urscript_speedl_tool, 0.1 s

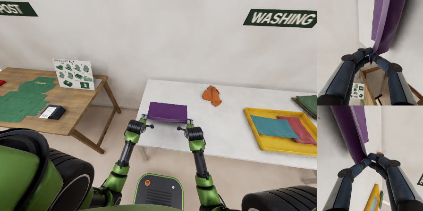R 224 715 404, 18 44 88, 9 -90 43, 0, tips 0 -6 146, 12 4 147, -12 3 147. L -98 714 445, 15 44 89, -7 90 -43, 0, tips 0 7 146, 12 -2 148, -12 -4 148. Base. Head 8 52. Camera 861, 0 79 61, 100 0 0

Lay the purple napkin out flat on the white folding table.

speedl(in_tool([-0.004, -0.059, -0.029, 0.10, 0.00, 0.00]), a=5) # right
rq_move(254) # right
set_thumb([0.000, 0.000, 0.000]) # right
set_index([0.000, 0.000, 0.000]) # right
set_middle([0.000, 0.000, 0.000]) # right
speedl(in_tool([0.001, 0.064, -0.023, -0.10, 0.00, -0.01]), a=5) # left
rq_move(255) # left
set_thumb([0.000, 0.000, 0.000]) # left
set_index([0.000, 0.000, 0.000]) # left
set_middle([0.000, 0.000, 0.000]) # left
set_base([0.000, 0.000, 0.00])
set_head([0.00, 0.00])
